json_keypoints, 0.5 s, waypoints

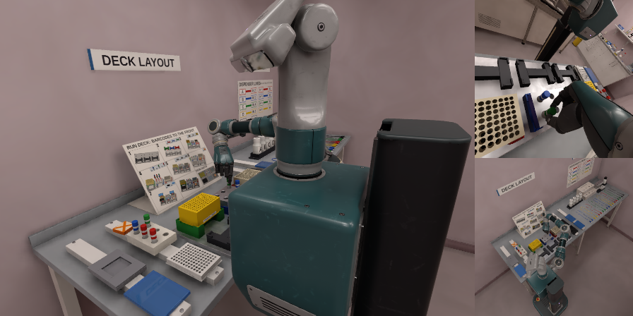R 478 -408 100, -2 0 -100, -70 71 1, 5, tips 16 33 124, 16 61 125, 7 44 64, -10 43 57, -21 41 52. Base. Camera -66 356 489, 52 -80 -30, -84 -54 -4
{"arm": {"points": [479.9, -408.5, 220.1, 486.6, -417.3, 100.0, 469.1, -399.5, 100.3], "thumb": [15.6, 32.6, 123.9], "index": [15.6, 60.9, 125.2], "middle": [6.9, 44.3, 64.0], "ring": [-10.2, 42.7, 57.2], "little": [-21.4, 40.9, 52.2]}, "base": [0.0, 0.0, 0.000]}

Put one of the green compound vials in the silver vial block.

{"arm": {"points": [479.5, -408.0, 221.6, 487.1, -417.6, 101.5, 467.9, -398.2, 101.8], "thumb": [15.4, 30.6, 124.0], "index": [15.4, 62.8, 125.3], "middle": [6.9, 44.4, 64.3], "ring": [-10.3, 42.7, 56.7], "little": [-21.0, 40.8, 52.2]}, "base": [0.0, -0.2, 0.000]}
